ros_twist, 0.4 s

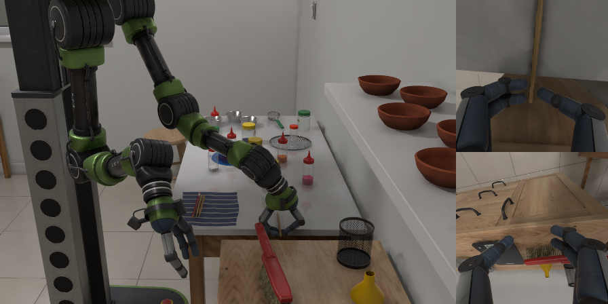R 352 -502 140, 37 -8 -92, 5 100 -7, 59, tips 0 -39 145, 12 38 147, -12 38 147. L 566 -153 -4, 0 0 -100, 100 3 0, 13, tips 0 16 129, 12 -14 130, -12 -14 130. Base. Camera 507 -1347 728, -7 93 -37, 100 7 -1

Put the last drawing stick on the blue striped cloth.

right_twist: {linear: {x: 0.000, y: 0.000, z: 0.000}, angular: {x: 0.00, y: 0.00, z: 0.00}}
right_gripper: {position: 0.059}
right_thumb: {thumb_x: 0.000, thumb_y: 0.000, thumb_z: 0.000}
right_index: {index_x: 0.000, index_y: 0.000, index_z: 0.000}
right_middle: {middle_x: 0.000, middle_y: 0.000, middle_z: 0.000}
left_twist: {linear: {x: 0.000, y: 0.000, z: -0.002}, angular: {x: 0.00, y: 0.00, z: 0.00}}
left_gripper: {position: 0.005}
left_thumb: {thumb_x: 0.000, thumb_y: -0.012, thumb_z: 0.000}
left_index: {index_x: 0.000, index_y: 0.012, index_z: 0.000}
left_middle: {middle_x: 0.000, middle_y: 0.009, middle_z: 0.000}
cmd_vel: {linear: {x: 0.000, y: 0.000}, angular: {z: 0.000}}
